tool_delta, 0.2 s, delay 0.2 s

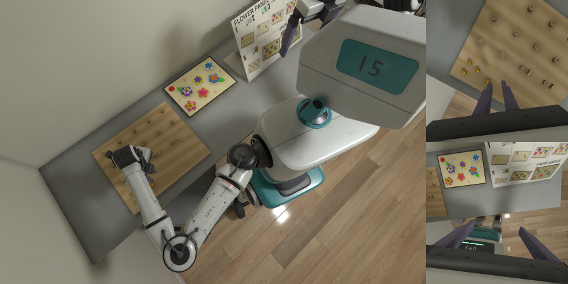R 277 557 546, 0 100 0, 90 0 43, 128. L -264 861 184, 0 100 1, 17 -1 99, 26. Base. Camera 930, -2 94 35, 100 2 0

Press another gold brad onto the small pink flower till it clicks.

R500500500500500500500 L504468524501500489500 B500500500
